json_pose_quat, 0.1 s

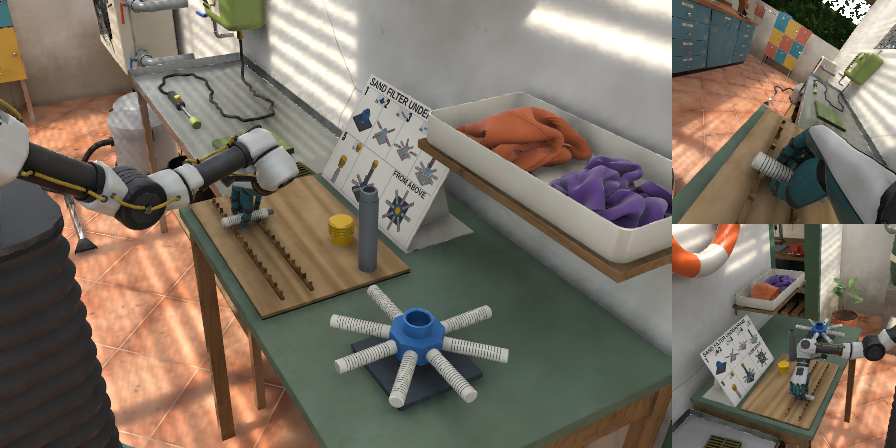R 556 -33 37, -13 18 -98, 25 96 14, 19, tips 15 28 125, 21 61 126, 4 62 125, -12 61 122, -28 60 110. Base. Camera -154 -1169 832, 56 64 -53, 75 -67 -1
{"arm": {"position": [0.556, -0.033, 0.037], "rotation": [0.076, -0.118, -0.987, -0.082], "gripper": 0.019, "thumb": [0.015, 0.028, 0.125], "index": [0.021, 0.061, 0.126], "middle": [0.004, 0.062, 0.125], "ring": [-0.012, 0.061, 0.122], "little": [-0.028, 0.060, 0.110]}, "base": [0.000, 0.000, 0.000]}

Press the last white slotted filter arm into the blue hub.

{"arm": {"position": [0.556, -0.034, 0.036], "rotation": [0.076, -0.119, -0.987, -0.081], "gripper": 0.003, "thumb": [0.017, 0.052, 0.116], "index": [0.020, 0.047, 0.121], "middle": [0.004, 0.056, 0.123], "ring": [-0.012, 0.057, 0.122], "little": [-0.028, 0.057, 0.109]}}
